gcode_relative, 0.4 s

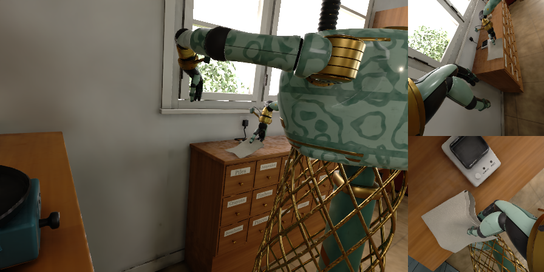R 196 -464 816, 55 55 -62, -44 -44 -78, 0, tips 11 29 106, 17 41 105, 4 43 106. L 413 -111 1035, 0 0 -100, 9 100 0, 46, tips 13 -9 105, 17 -69 105, 3 -69 105. Camera 217 682 1088, 19 -96 -22, -98 -21 7

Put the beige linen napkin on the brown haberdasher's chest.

T1 G91 G1 X-13.0 Y-12.2 Z-22.2 A-2.7 B2.4 C0.1 S0.0
T2 G91 G1 X0.0 Y0.0 Z0.0 A0.0 B0.0 C0.0 S46.3
